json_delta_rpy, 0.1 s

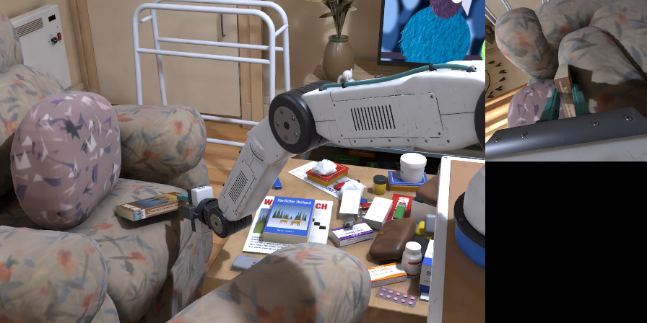R 966 -510 58, 79 -55 -27, -16 25 -95, 24. Camera 366 735 883, 29 -84 -46, -95 -31 -3

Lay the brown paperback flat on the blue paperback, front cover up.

{"arm": {"position": {"x": -6.1, "y": -2.1, "z": 10.8}, "rotation": {"roll": 0.0, "pitch": 0.0, "yaw": 0.5}, "grip": 0.00}}
